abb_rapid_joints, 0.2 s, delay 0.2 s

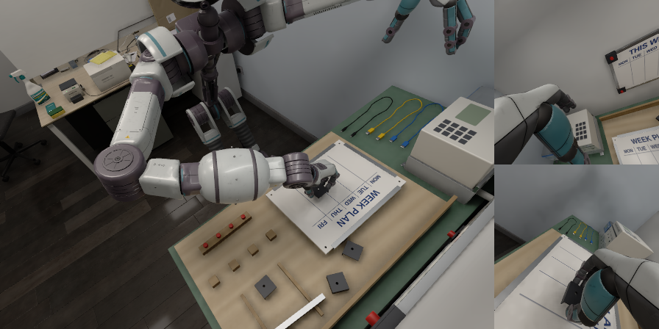R joints 113 40 -103 102 110 -46 -39, 662 -19 95, -1 0 -100, 1 100 0, 45, tips 22 23 153, 30 88 155, 5 89 154. L joints 126 49 -66 104 70 -105 62, 719 243 521, 0 0 -100, -97 -26 0, 119, tips 22 14 152, 30 -130 154, 6 -130 154. Torso joints 472. Base. Camera 1022 -424 891, -59 27 -76, 59 79 -18
T_ROB_R: MoveAbsJ [112.8,40.5,-103.0,101.8,109.5,-45.6,-39.0], vmax, fine, tool0;
T_ROB_R: g_MoveTo 44.9;
T_ROB_R: Set_thumb [21.6,23.4,153.3];
T_ROB_R: Set_index [29.9,88.3,154.7];
T_ROB_R: Set_middle [5.4,89.1,154.5];
T_ROB_L: MoveAbsJ [125.5,49.3,-66.1,104.5,70.1,-105.2,61.8], vmax, fine, tool0;
T_ROB_L: g_MoveTo 119.0;
T_ROB_L: Set_thumb [21.5,13.6,151.9];
T_ROB_L: Set_index [29.9,-129.6,153.6];
T_ROB_L: Set_middle [5.8,-130.1,154.5];
Set_torso [471.6];
Set_base [0.0,0.0,0.0];

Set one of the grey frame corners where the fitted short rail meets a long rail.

T_ROB_R: MoveAbsJ [120.2,31.0,-111.7,100.4,89.0,-36.2,5.9], vmax, fine, tool0;
T_ROB_R: g_MoveTo 30.4;
T_ROB_R: Set_thumb [22.6,38.3,151.1];
T_ROB_R: Set_index [29.8,78.3,152.8];
T_ROB_R: Set_middle [5.5,84.2,153.3];
T_ROB_L: MoveAbsJ [125.5,49.3,-66.1,104.6,70.1,-105.2,61.9], vmax, fine, tool0;
Set_base [-0.1,0.1,0.0];
